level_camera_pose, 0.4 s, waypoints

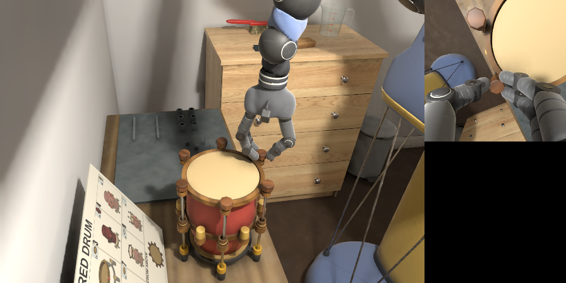R 135 506 672, 0 100 0, -95 0 31, 16, tips 0 -20 175, 15 16 177, -15 22 178. Base. Camera 782, 2 58 81, 100 -3 0
R534627418500600500405500531016t500500500i500500500m500500500 B500500500

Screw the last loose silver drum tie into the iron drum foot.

R533627418500600500457500590000t500509497i500496499m500489496
